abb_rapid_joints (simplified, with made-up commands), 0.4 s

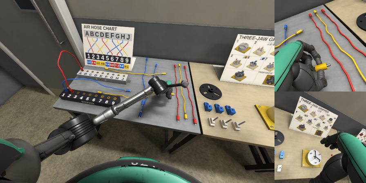R joints 71 114 -27 113 -85 95 -145, 296 -500 492, 1 0 -100, 86 -51 1, 96, tips 15 -12 123, 21 106 124, 4 106 125, -13 107 122, -28 104 102. L joints 37 4 -56 86 14 -62 59, 483 -156 59, -5 -40 -92, -99 14 0, 1, tips 17 -34 106, 20 -57 108, 6 -44 67, -10 -40 60, -21 -39 55. Torso joints 321. Base. Head 5 48. Camera 101 7 551, 62 6 -78, 8 -100 0
T_ROB_R: MoveAbsJ [71.2,114.1,-26.6,112.5,-85.3,94.7,-145.3], v10, fine, tool0;
T_ROB_R: g_MoveTo 96.0;
T_ROB_R: Set_thumb [15.0,-12.1,123.1];
T_ROB_R: Set_index [21.1,105.7,124.2];
T_ROB_R: Set_middle [4.0,106.3,125.3];
T_ROB_R: Set_ring [-12.5,106.7,121.6];
T_ROB_R: Set_little [-28.1,104.4,102.2];
T_ROB_L: MoveAbsJ [37.0,3.8,-56.3,85.9,14.2,-61.5,59.4], v10, fine, tool0;
T_ROB_L: g_MoveTo 1.3;
T_ROB_L: Set_thumb [17.3,-34.2,106.0];
T_ROB_L: Set_index [20.4,-57.4,107.9];
T_ROB_L: Set_middle [6.2,-43.5,66.8];
T_ROB_L: Set_ring [-9.8,-39.8,60.0];
T_ROB_L: Set_little [-21.1,-39.3,54.6];
Set_torso [321.0];
Set_base [0.0,0.0,0.0];
Set_head [4.8,48.2];

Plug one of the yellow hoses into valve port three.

T_ROB_L: MoveAbsJ [51.5,-3.5,-65.6,75.1,28.7,-61.1,47.2], v200, fine, tool0;
T_ROB_L: g_MoveTo 0.0;
T_ROB_L: Set_thumb [19.7,-50.9,96.1];
T_ROB_L: Set_index [22.2,-41.3,96.7];
T_ROB_L: Set_middle [6.2,-44.6,62.9];
T_ROB_L: Set_ring [-9.8,-40.8,57.0];
T_ROB_L: Set_little [-21.1,-40.3,52.6];
Set_head [4.8,48.1];
